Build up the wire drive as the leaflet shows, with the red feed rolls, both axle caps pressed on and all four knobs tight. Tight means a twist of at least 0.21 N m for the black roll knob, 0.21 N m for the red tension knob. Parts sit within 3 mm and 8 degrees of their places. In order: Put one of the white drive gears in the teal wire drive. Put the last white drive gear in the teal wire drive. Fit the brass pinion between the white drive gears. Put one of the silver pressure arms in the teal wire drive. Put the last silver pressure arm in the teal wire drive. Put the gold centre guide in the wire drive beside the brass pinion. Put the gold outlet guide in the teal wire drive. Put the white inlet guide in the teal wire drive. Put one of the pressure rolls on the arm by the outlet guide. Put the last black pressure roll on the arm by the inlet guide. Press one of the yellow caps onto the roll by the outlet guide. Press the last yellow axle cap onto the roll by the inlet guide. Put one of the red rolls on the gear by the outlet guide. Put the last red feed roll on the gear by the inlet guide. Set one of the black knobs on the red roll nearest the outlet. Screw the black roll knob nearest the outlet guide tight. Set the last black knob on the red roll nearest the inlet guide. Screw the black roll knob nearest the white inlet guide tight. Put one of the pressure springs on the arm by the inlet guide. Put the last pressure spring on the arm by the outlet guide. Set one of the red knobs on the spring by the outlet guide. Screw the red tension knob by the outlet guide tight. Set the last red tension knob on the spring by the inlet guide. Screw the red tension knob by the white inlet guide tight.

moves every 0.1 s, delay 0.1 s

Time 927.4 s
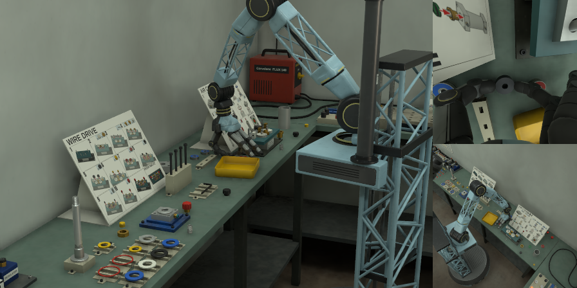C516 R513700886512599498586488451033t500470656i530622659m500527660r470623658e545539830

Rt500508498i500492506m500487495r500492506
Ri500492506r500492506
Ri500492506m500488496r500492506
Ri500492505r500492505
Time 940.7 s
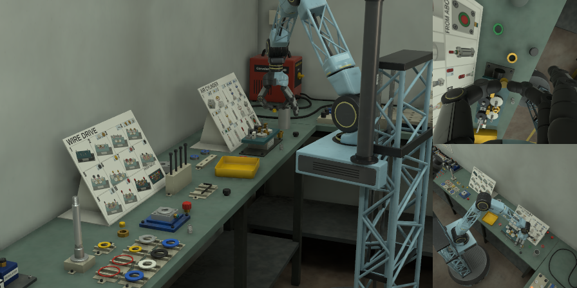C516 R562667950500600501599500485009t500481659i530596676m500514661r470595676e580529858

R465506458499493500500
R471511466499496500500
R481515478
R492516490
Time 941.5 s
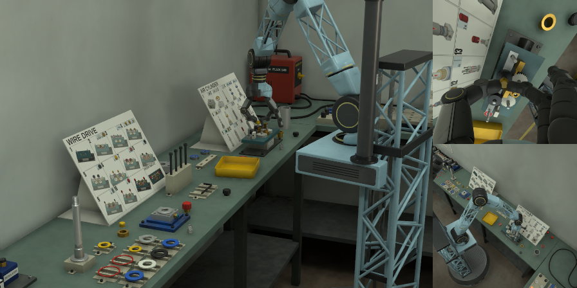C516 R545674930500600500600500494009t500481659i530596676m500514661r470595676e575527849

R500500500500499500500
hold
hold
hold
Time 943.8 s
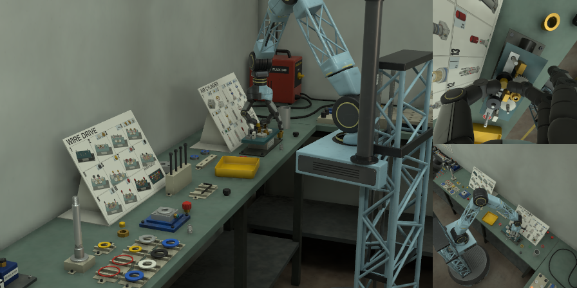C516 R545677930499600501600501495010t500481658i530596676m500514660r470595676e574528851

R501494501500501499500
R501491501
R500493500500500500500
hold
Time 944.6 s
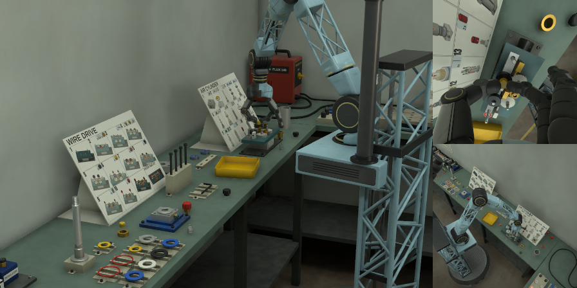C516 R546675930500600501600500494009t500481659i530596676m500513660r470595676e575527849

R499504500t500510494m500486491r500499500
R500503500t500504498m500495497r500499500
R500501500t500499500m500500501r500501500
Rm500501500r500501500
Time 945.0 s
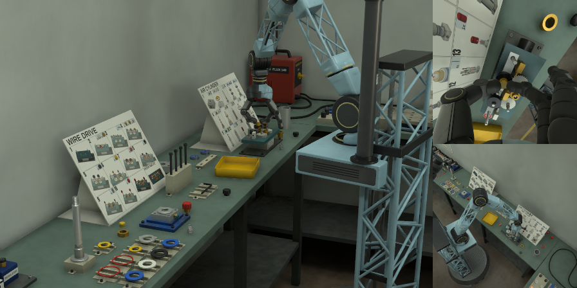C516 R546676930500600501600500495009t500481659i530596676m500513661r470594676e574528850

Rt500498500
Rt500498500m500502500
Rt500498500i500502499m500503500r500502499
Rt500500499i500515492r500515492
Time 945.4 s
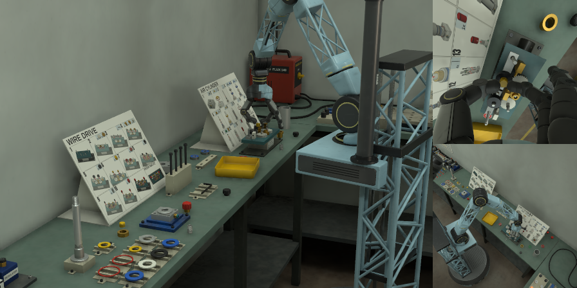C516 R545676930500600501600500495012t500479659i530596676m500514661r470596676e574528850

R500499500t500501499i500520488m500502499r500520488
R500493500i500520487r500520488
R499486498500499500500i500515488m500502499r500516489
R494477488500492500500t500497500i500510492m500505500r500510492
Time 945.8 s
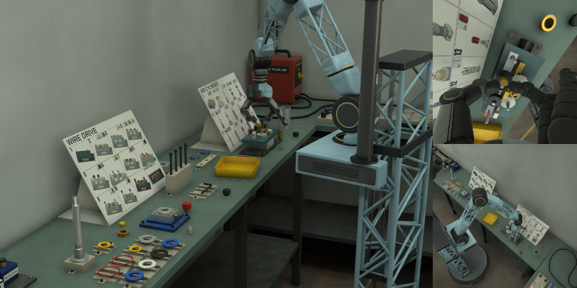C516 R545673930500600501600500495014t500479658i530618663m500517660r470619662e575526848

R488469477500484500500t500494500i500506494m500507500r500505495
R482465465500478500500i500504497r500502498
R477467457500474500500r500505496
R474475452499472499500r500505496
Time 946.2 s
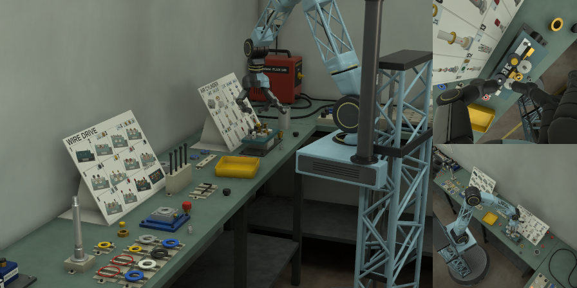C516 R539661918499600501598501521025t500475658i530625657m500523660r470620661e582521840

R472485449499471499500r500504496
R470493447499471500500r500501499
R470497445499471500500r500501498
R470499444499471500500r500503497
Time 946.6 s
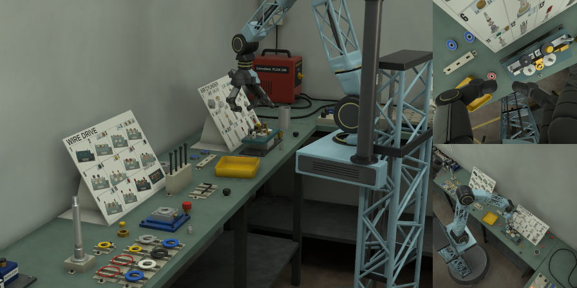C516 R525654892500600501575500566027t500473658i530624657m500524660r470622659e590515826

R470500444499472500500
R470500444499473500500r500503497
R470500444499473500500
R470500444499472500500r500503497
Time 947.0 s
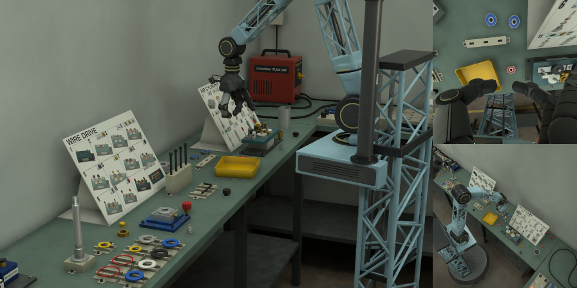C516 R512654867500600501541500591027t500473658i530624657m500524660r470621660e590514820

R470500445499472500500r500503497
R469500445499473500500
R469500444499473501500
R470500444499472501500r500503497
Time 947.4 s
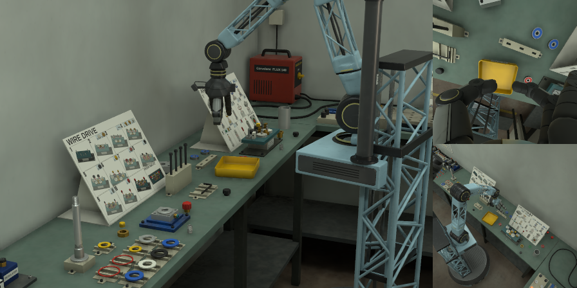C516 R500654846500600500505500600027t500473658i530624657m500524660r470620661e588514817

R470500445499472500500
R470501445499473500500r500503497
R469500445499473501500r500503497
R470500444500472501500r500506494
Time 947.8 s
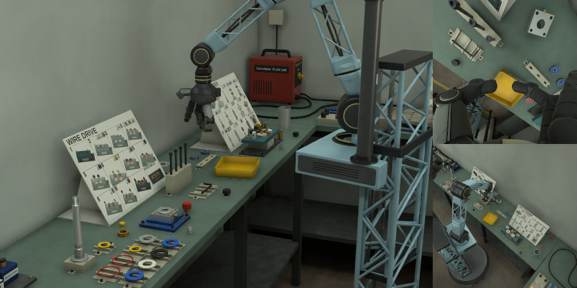C516 R487655821500600500463500593027t500473658i530624657m500524660r470618663e581516814

R470500444500472500500
R470500444499473500500e475511496
R470500445499473500500
R470500445499472501500
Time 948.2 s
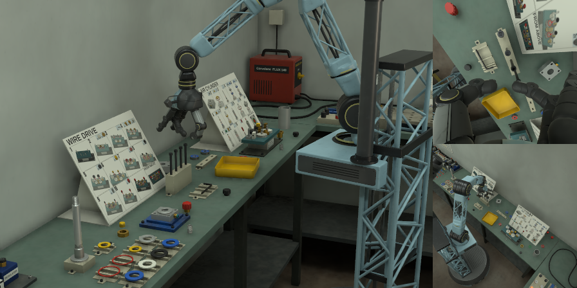C516 R472654794501600500424500565027t500473658i530624657m500524660r470619662e567522810

R470500444499472501500
R470500445499473501500
R470500445500473500500
R470500444500473500500
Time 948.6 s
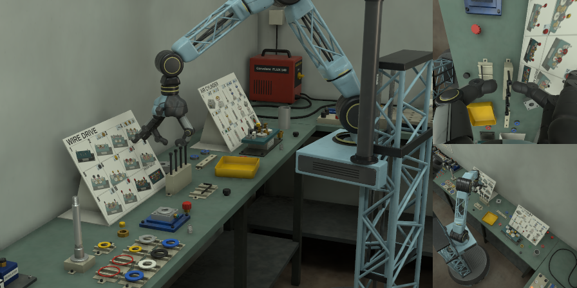C516 R461654772500600500405501532027t500473658i530624657m500524660r470619662e558527806

R470500444499473501500
R470500445499472501500
R470500445500472501500
R470501444500473501500
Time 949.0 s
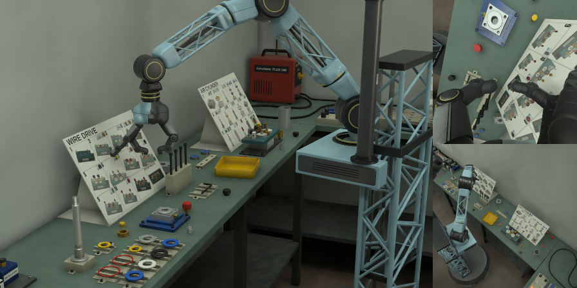C516 R447654747501600500401501490027t500473658i530624657m500524660r470619662e543539799

R471501444499473501500
R470500444499472501500
R471502446500473501500
R475514453500477501500
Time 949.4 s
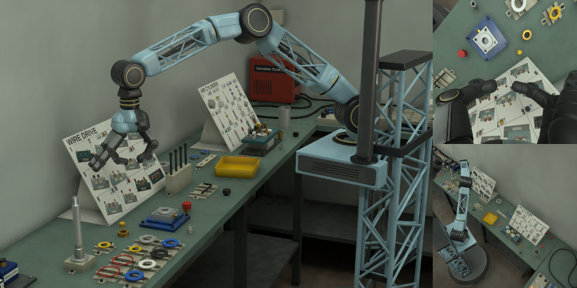C516 R434654723501600500414501450027t500473658i530624657m500524660r470619662e529555787

R481528464500482501500
R489545481500490501500
R496556494
R500554501
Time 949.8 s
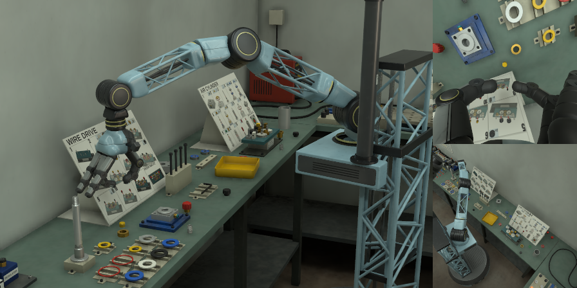C516 R427673709501600501427501431027t500473658i530624657m500524660r470619662e518575775

R501544502e491514504
R501530501
R500518501
R501509501
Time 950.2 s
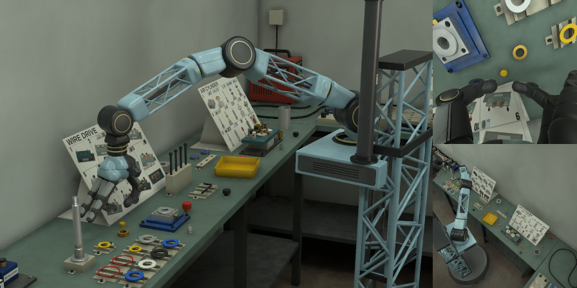C516 R427687710501600500427501432027t500473658i530624657m500524660r470619662e515581775

R500503501
hold
hold
hold
R501503501
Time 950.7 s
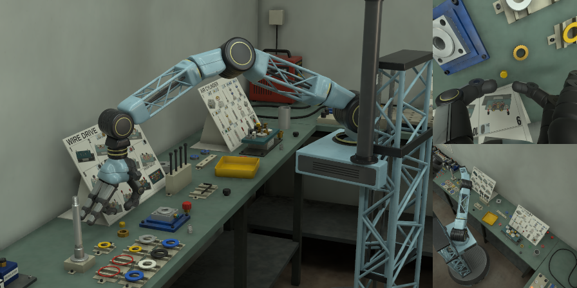C516 R427688710500600500427500432027t500473658i530624657m500524660r470619662e515581775

R501508501
R501513502
R501516501
R501516501
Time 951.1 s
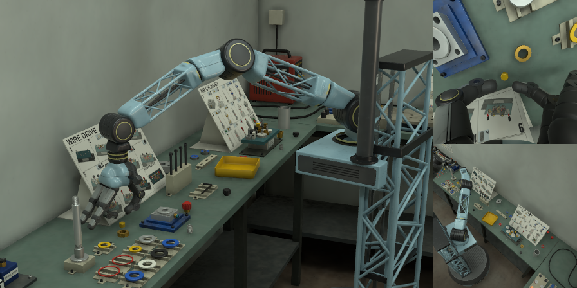C516 R427693710500600500427500432027t500473658i530624657m500524660r470619662e514583775

R501514500
R501511500
R500508500
R500504500
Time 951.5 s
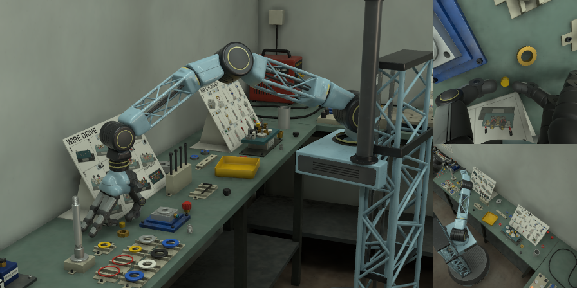C516 R428698710500600500427500432027t500473658i530624657m500524660r470619662e513585775

hold
Rt500502500m500498500
Rt500505500m500495500
R500500501
Rt500504500m500495500
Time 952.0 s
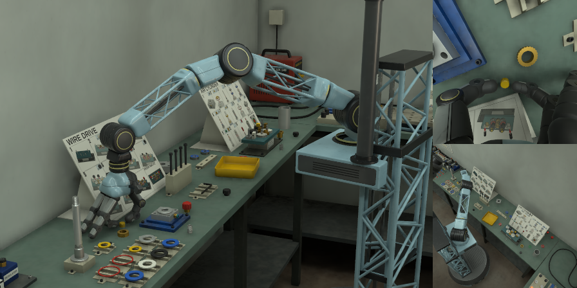C516 R428699710500600500427500432024t500475658i530624657m500522660r470619662e513585775

Rt500503500m500495500
Rt500503500m500495500
Rt500503500m500495500
Rt500499500m500499500
